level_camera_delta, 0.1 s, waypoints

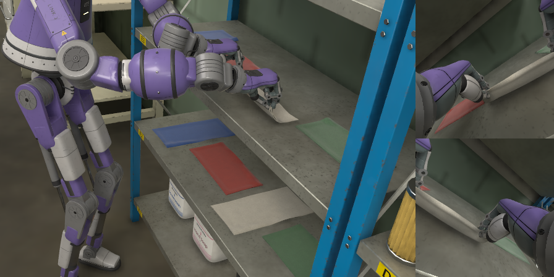R 208 544 1107, 48 85 22, 77 -53 36, 0, tips 15 38 124, 25 48 125, 7 47 125, -10 43 56. L 129 543 1280, 48 85 23, -77 53 -36, 0, tips 14 -40 124, 24 -49 125, 5 -50 125, -10 -43 56. Camera 1549, 4 51 86, 100 -9 0

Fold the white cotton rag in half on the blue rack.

R484514493500500501500t504535482i494485493m497484490r500500500 L485514493500500501501t505465481i494518491m500516490r500501501
